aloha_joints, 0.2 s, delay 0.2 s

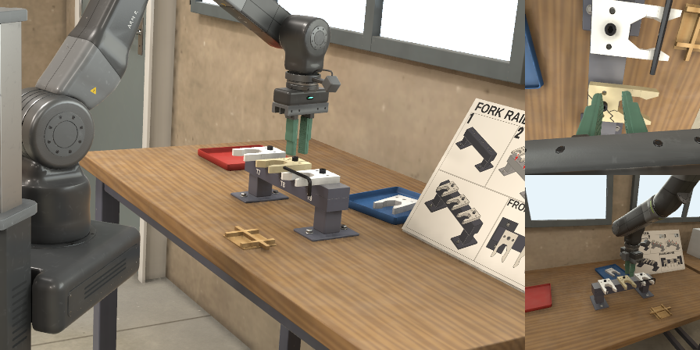R joints 31 39 81 0 61 91, 470 -326 146, 0 0 -100, -85 53 0, 23. Torso joints 492. Base. Camera -1190 -716 529, 93 26 -25, 28 -96 6
[0.548, 0.674, 1.407, 0.000, 1.064, 1.585, 0.21, 0.492, 0.000, 0.000, 0.000]

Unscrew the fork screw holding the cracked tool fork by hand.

[0.516, 0.703, 1.376, -0.004, 1.063, 2.388, 0.21, 0.492, 0.000, 0.000, 0.000]
